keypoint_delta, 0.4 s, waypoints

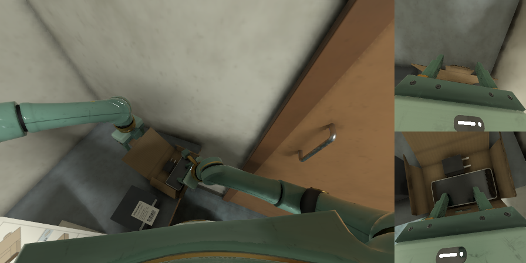R -58 606 222, -51 82 27, 47 0 88, 59. L -266 533 332, -7 100 4, 47 0 88, 76. Base. Head -5 54. Camera 1432, 0 81 59, 100 0 0

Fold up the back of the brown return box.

R500504501498500494502501502 L563457469500501497500499497 B500500500
